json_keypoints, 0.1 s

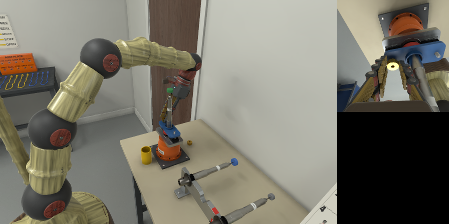R 557 162 1014, -39 11 -91, -29 -96 0, 26. Camera 130 -501 1506, 47 72 -51, 84 -54 2
{"arm": {"points": [604.0, 148.0, 1123.7, 563.8, 183.8, 1013.9, 550.6, 139.6, 1014.1]}}

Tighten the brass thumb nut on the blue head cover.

{"arm": {"points": [603.5, 148.7, 1123.0, 565.0, 190.8, 1013.2, 548.1, 132.9, 1013.5]}}
